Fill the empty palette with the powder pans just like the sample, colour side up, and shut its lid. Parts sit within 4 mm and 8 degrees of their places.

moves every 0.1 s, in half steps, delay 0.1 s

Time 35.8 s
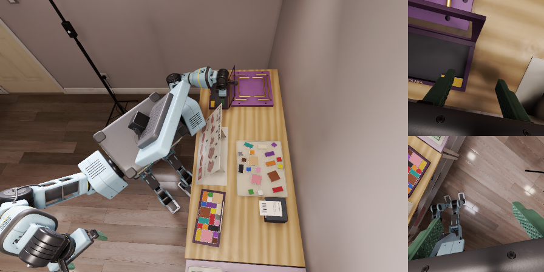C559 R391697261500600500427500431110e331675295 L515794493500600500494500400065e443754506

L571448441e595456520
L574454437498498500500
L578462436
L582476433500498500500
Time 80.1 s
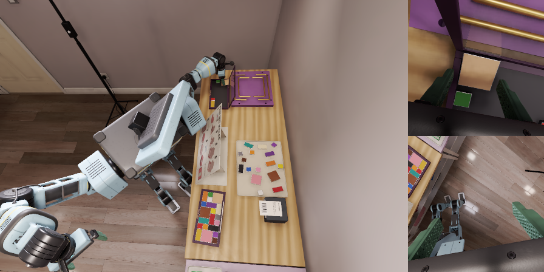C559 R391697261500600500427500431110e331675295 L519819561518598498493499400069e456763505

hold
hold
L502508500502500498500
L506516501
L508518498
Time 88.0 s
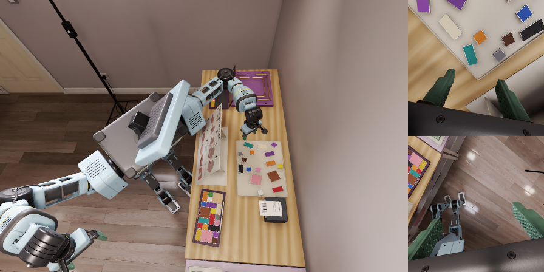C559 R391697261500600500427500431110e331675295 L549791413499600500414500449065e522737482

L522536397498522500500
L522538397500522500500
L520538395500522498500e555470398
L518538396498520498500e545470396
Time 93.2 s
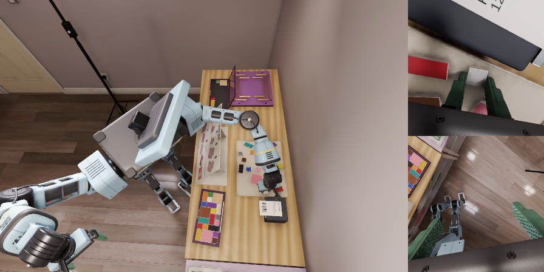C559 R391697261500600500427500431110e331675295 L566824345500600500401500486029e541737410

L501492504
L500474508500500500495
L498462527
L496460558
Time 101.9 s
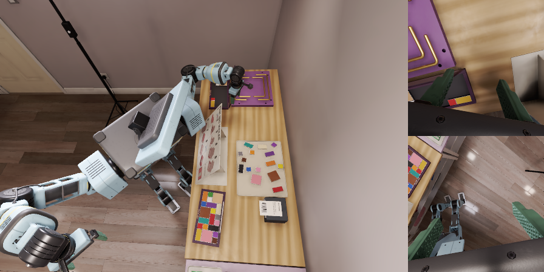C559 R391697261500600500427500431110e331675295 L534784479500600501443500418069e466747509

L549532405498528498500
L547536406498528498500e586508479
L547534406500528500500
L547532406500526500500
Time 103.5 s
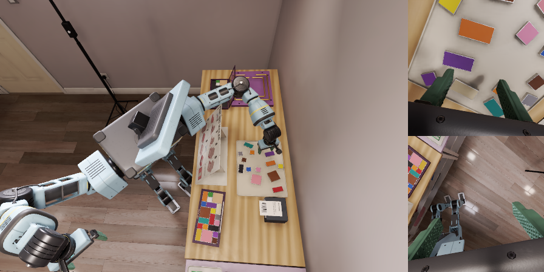C559 R391697261500600500427500431110e331675295 L575814398500600501403500477069e536732459

L533532437498504498500e528492420
L524526460e516494443
L514518479
L506508490
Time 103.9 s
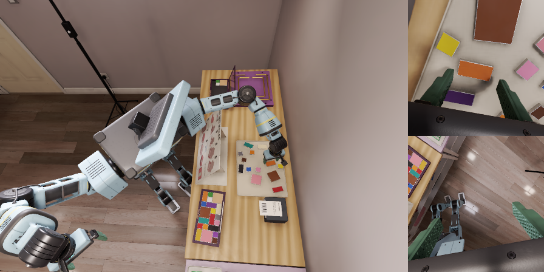C559 R391697261500600500427500431110e331675295 L580820388500600500402500479069e540731445

hold
hold
hold
L500510502
L500520502e502502491
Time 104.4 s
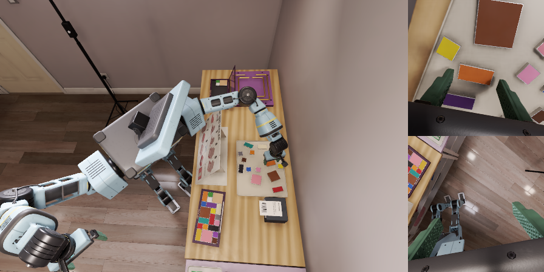C559 R391697261500600500427500431110e331675295 L580820388500600500402500479069e541731444

L500522502e503500487
L500516500e503496487
L500510500
L500504500
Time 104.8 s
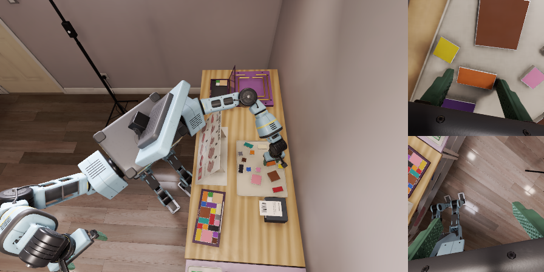C559 R391697261500600500427500431110e331676295 L580824388500600500402500479069e541731442

L500502500
hold
hold
hold
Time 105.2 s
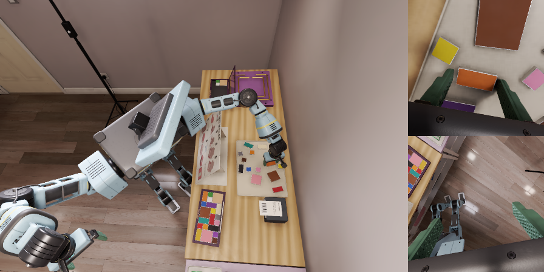C559 R391697261500600500427500431110e331675295 L580825388500600500402500479069e541731442

L500500500500500500486
hold
hold
hold
L500490502
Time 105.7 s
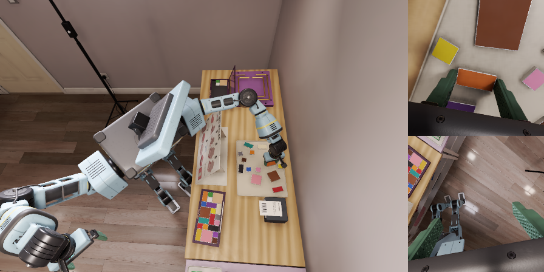C559 R391697261500600500427500431110e331675295 L580825388500600500402500479059e541731442

L502474508500500500495
L497462525
L491458553500498500500
L483458580500494500500
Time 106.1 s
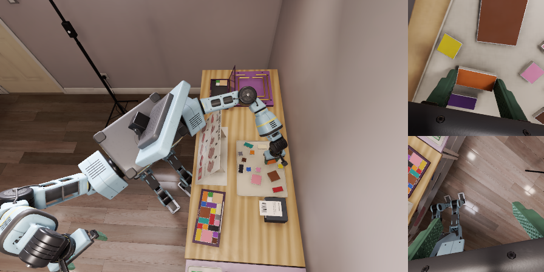C559 R391697261500600500427500431110e331676295 L580819392501600500402500479059e539729450

L474458594500486502500
L466460598500482502500
L463462594502480502500
L459462591502478502500
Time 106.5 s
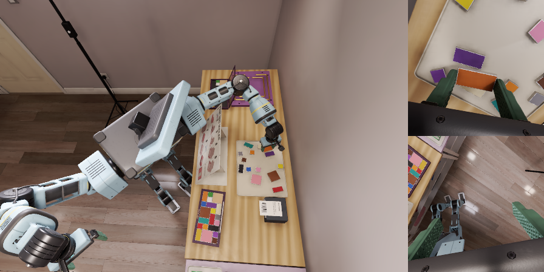C559 R391697261500600500427500431110e331676295 L574810412500600499405500469059e528734474

L457460591500476500500e427570586
L453460592500476500500
L451460595502474502500
L451460593502474502500
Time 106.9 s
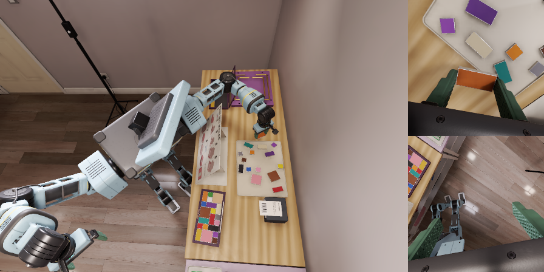C559 R391697261500600500427500431110e331675295 L564801431501600499412500453059e511750490

L446462592502472502500e420546544
L444462590502472502500e420518544
L442460592500472502500e418492545
L442460592500470502500e414470546
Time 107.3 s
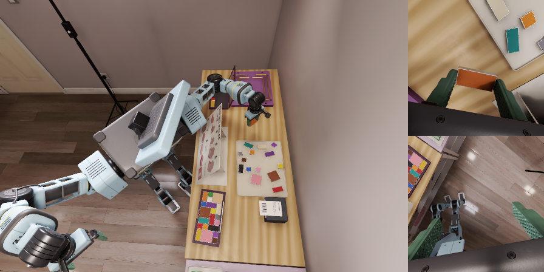C559 R391697261500600500427500431110e331675295 L553793450501600500423500436059e493756500

L444462590500470502500e411462542
L444464588502472502500e415474531
L441468587502472502500e416496520
L439474587500470500500e410488518
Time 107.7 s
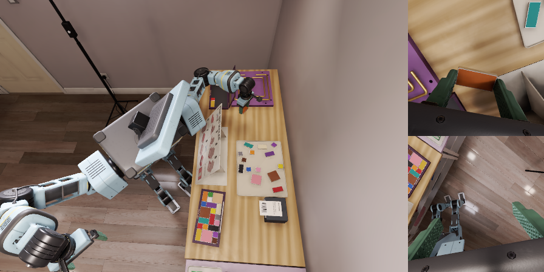C559 R391697261500600500427500431110e331675295 L541785470500600500439500421059e474751507

L437478587500470500500e405478513
L437482587500472502500e410482508
L440488589500474500500
L440502591500474500500
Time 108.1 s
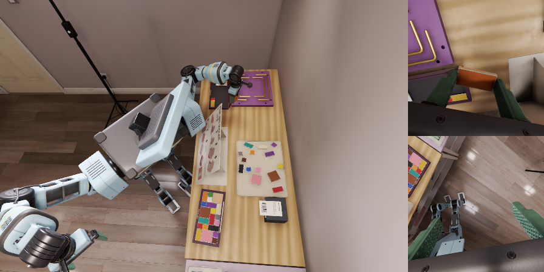C559 R391697261500600500427500431110e331675295 L527780488500600499458500409059e454748509

L440516591500474502500
L444528590502474502500
L446540590502476500500
L451550586500478500500
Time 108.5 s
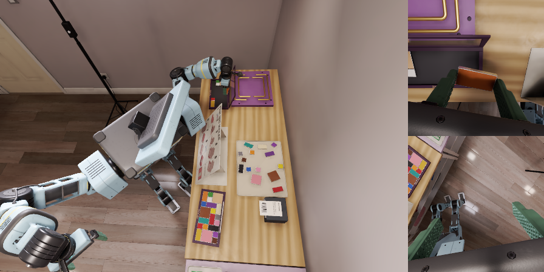C559 R391697261500600500427500431110e331675295 L515785508500600500476500403059e439751506

L457560583500480500500
L462564580502482500500
L464566580502484500500
L466568577500490500500
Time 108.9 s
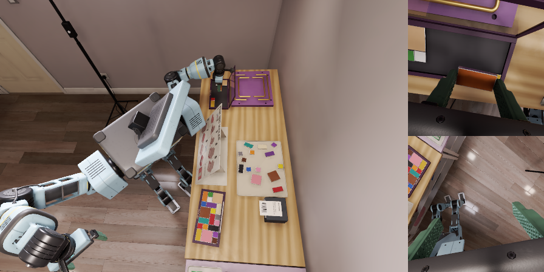C559 R391697261500600500427500431110e331675295 L505798526500600499490499400059e432755503

L468572577
L473570573
L477566564e513534493
L484558549e517534494
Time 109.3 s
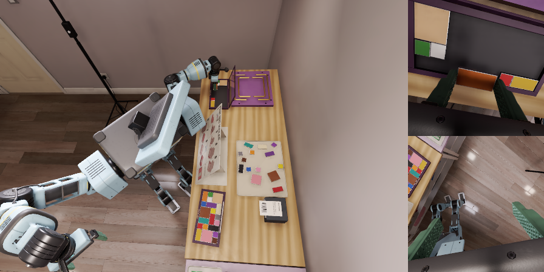C559 R391697261500600500427500431110e331675295 L498813542500600499493499400059e434761502

L490544529
L495526515
L499510506502500500500
hold
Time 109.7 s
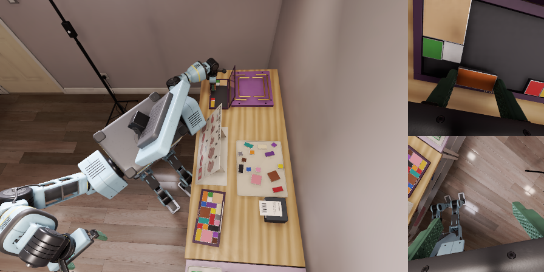C559 R391697261500600500427500431110e331675295 L496821548500600499493499400059e435764501

hold
hold
L502502500
L502504498
L502508498
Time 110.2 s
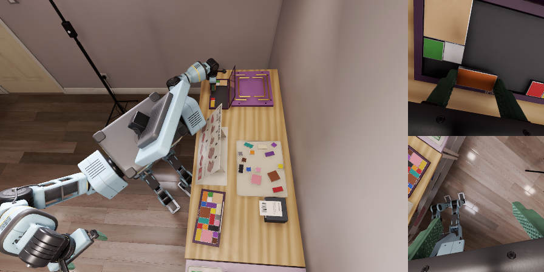C559 R391697261500600500427500431110e331675295 L496821548500600500493500400059e435764501

L500510500
L499506504
L498502511
L499500523
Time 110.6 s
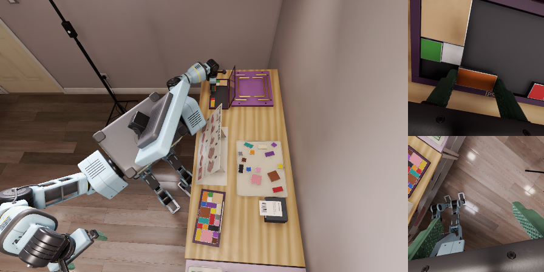C559 R391697261500600500427500431110e331675295 L496823549500600500493500400059e436764501

L501500531
L501500522
hold
hold
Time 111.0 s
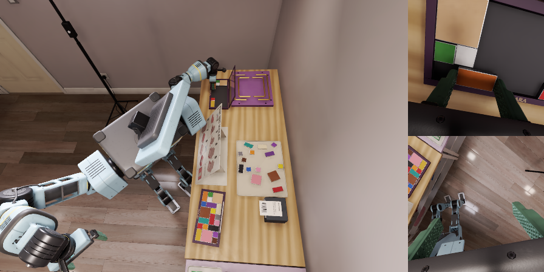C559 R391697261500600500427500431110e331675295 L496823553500600500493500400059e439763502

hold
L498500500
L497502503
L498500509
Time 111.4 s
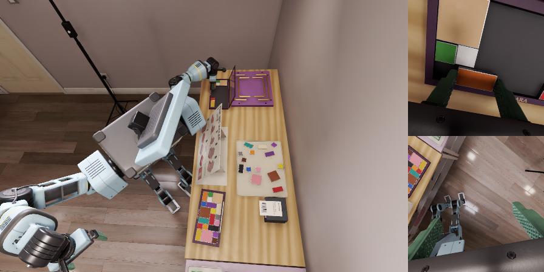C559 R391697261500600500427500431110e331675295 L496823553500600500493500400059e439763502

L501500516
L502500528
L504500536
L503498532
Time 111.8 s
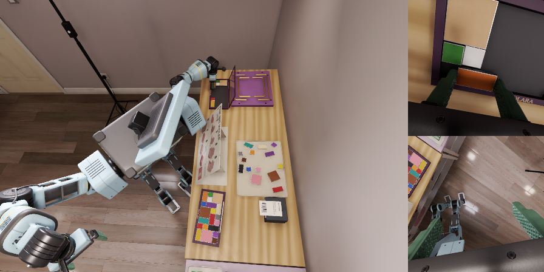C559 R391697261500600500427500431110e331675295 L496823558500600499493499400059e443762504

L503500522
L500500510
hold
hold
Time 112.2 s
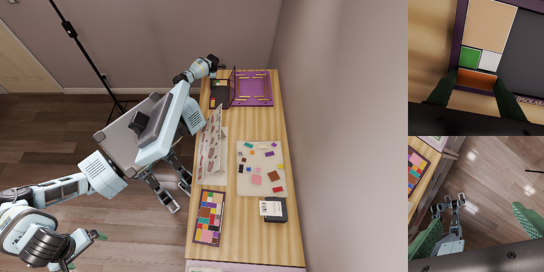C559 R391697261500600500427500431110e331675295 L497823562500600500493500400059e446761504

L500500502
L501500504
hold
hold
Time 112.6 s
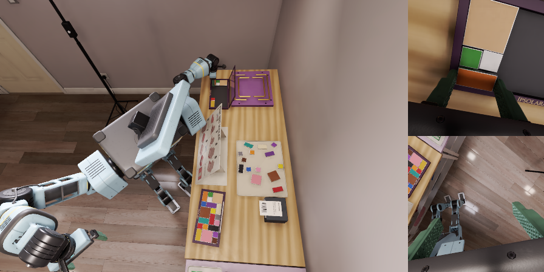C559 R391697261500600500427500431110e331675295 L497823562500600500493500400059e446761505

hold
L498500500500500500515
L498500500500500500506
hold
hold
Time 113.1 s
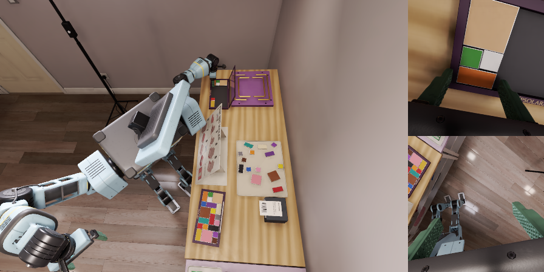C559 R391697261500600500427500431110e331675295 L497823562500600500493500400065e446761505

hold
hold
L503490495
L505474487
L512460469
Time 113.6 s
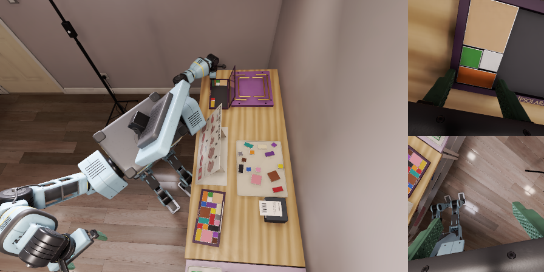C559 R391697261500600500427500431110e331675295 L497821562500600500493500400065e445760505

L523454446
L531450426
L536446414
L539446409
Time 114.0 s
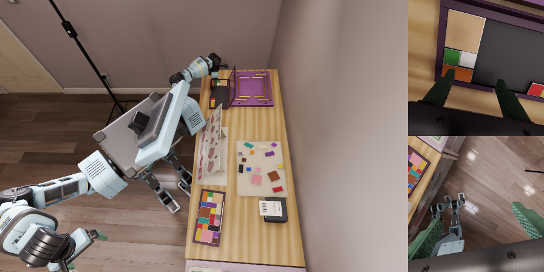C559 R391697261500600500427500431110e331675295 L502811549500600500493500400065e439758504

L539446407
L539446406498498500500
L541446405e515498505
L543448405e522494507
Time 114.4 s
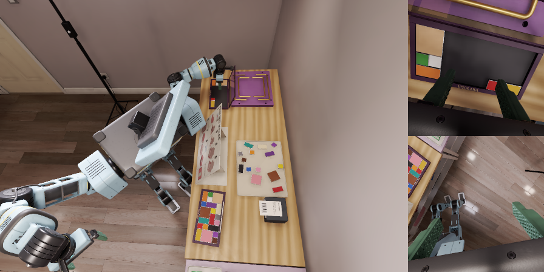C559 R391697261500600500427500431110e331675295 L511799529500600500494500400065e439757504

L541450405e523470513
L541454405498498500500e530466516
L542460401e540482514
L541464399
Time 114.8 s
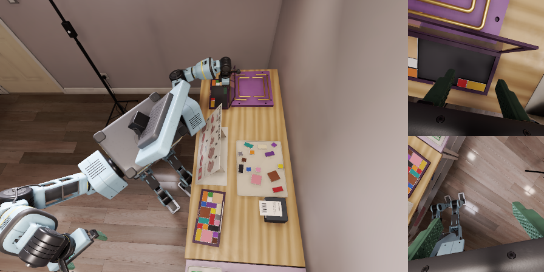C559 R391697261500600500427500431110e331675295 L519789509500600500495500400065e446752507

L542466401
L542468401500498500500
L543470398
L543476396
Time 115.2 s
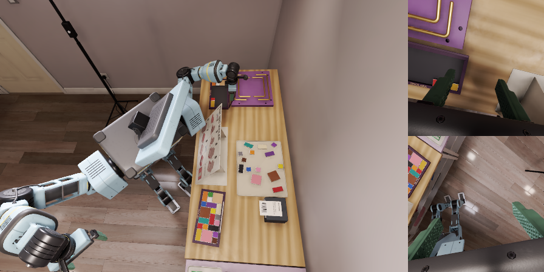C559 R391697261500600500427500431110e331675295 L528781487500600501496501400065e460750509

L543486396
L539498397498498500500
L535510396
L532520395
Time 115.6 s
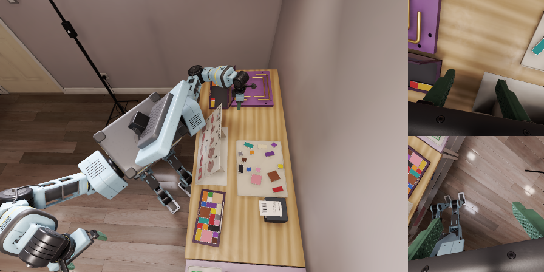C559 R391697261500600500427500431110e331675295 L537779465500600501497501400065e479747506

L528530394
L522538397
L518542398500498498500
L517544398
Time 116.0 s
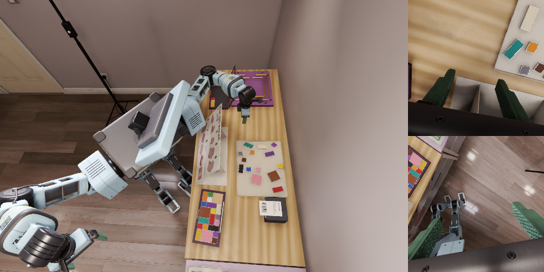C559 R391697261500600500427500431110e331675295 L542786442500600501497501400065e497745500

L514546395498498500500
L514548395
L510548395
L506548398
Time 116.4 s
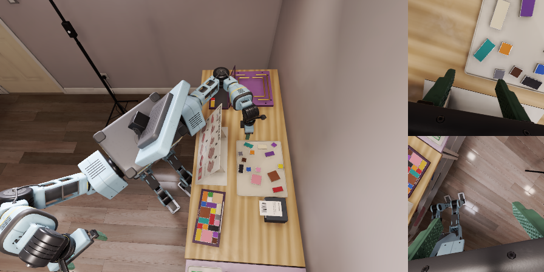C559 R391697261500600500427500431110e331675295 L545796419500600500499500400065e516740487

L507548400500498498500
L506550398
L504552399e568474399
L504550405e557470397
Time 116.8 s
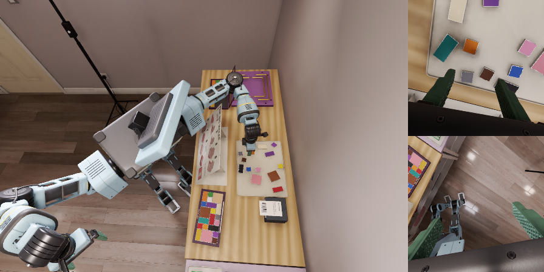C559 R391697261500600500427500431110e331675295 L546807397500600501500501400065e532734467

L502548414e544474404
L498544433e531482419
L498540455e520488440
L501526475e510498463
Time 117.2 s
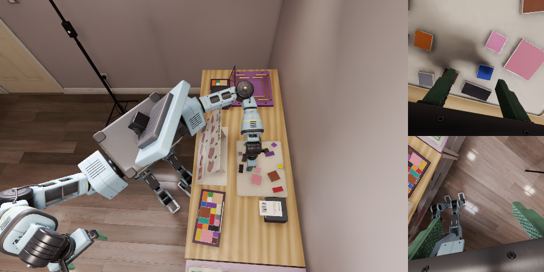C559 R391697261500600500427500431110e331676295 L546817381500600501500501400065e539730449

hold
hold
hold
L500500500
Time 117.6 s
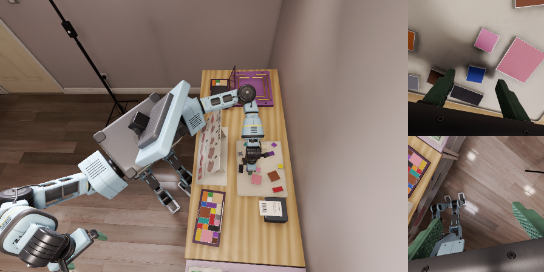C559 R391697261500600500427500431110e331675295 L546820379500600500500500400065e540730447

L500502500500500500473
L500512502
L502520502e502498491
L502522500e503494487
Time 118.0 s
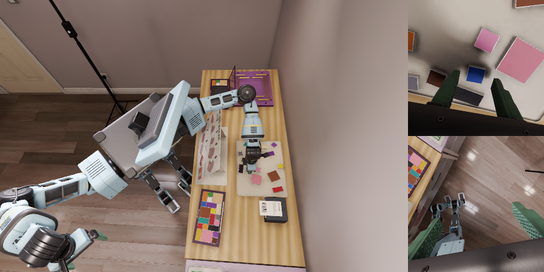C559 R391697261500600500427500431110e331675295 L546821379500600500500500400038e540730446

L500516500e502494491
L500512500e501498496
L500506500
hold
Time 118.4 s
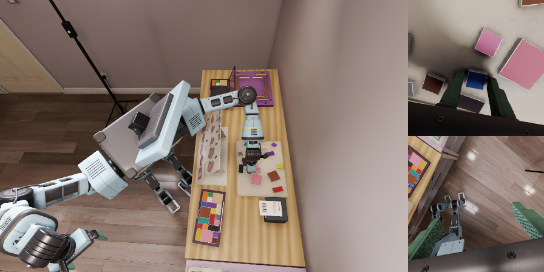C559 R391697261500600500427500431110e331675295 L546824379500600500500500400038e540730444

hold
hold
hold
L500500500500500500487
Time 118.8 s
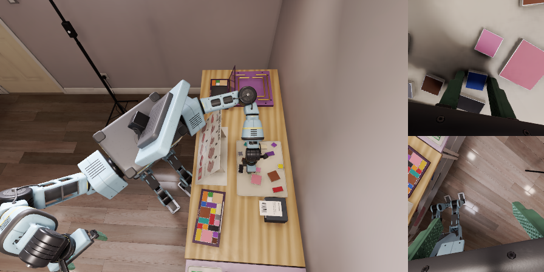C559 R391697261500600500427500431110e331675295 L546825379500600500500500400038e540730444

hold
hold
hold
L500490502500500500495
L504474507
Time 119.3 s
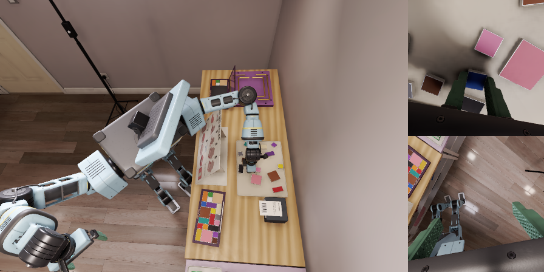C559 R391697261500600500427500431110e331675295 L546825379500600500500500400029e540730445

L505456523
L504444546
L505436569
L505432581
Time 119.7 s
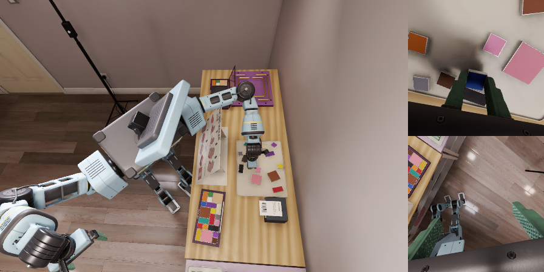C559 R391697261500600500427500431110e331675295 L547814386501600500500500400029e536728459

L502430585
L499430588
L495432591
L494438593502502502500
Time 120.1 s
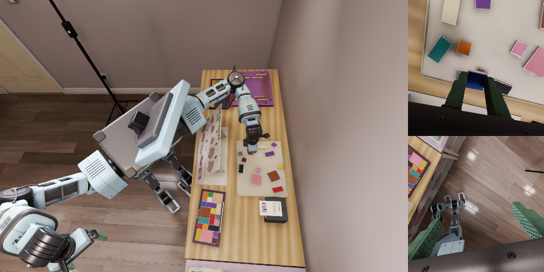C559 R391697261500600500427500431110e331675295 L547799405500600499500499400029e523739480

L490442594
L484446596502502500500e432560552
L480450596e432542546
L477454599e428524546
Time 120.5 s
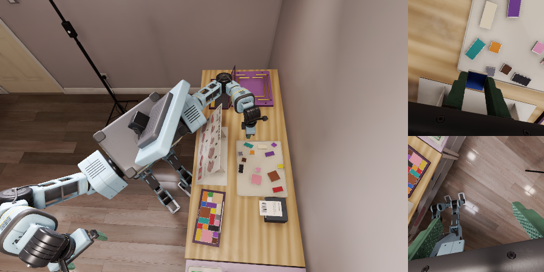C559 R391697261500600500427500431110e331675295 L545787425501600499498499400029e507752492

L473458602500502502500e424504545
L469464603e416490547
L467474603e408478547
L467482603e399468545
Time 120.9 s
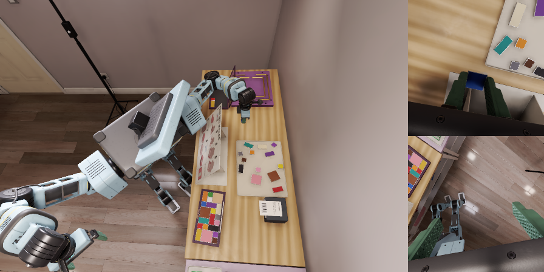C559 R391697261500600500427500431110e331675295 L538779446500600499497499400029e489751503

L465490604502502500500e399472534
L464496604e399492524
L457506604e399494514
L454510600e394482511
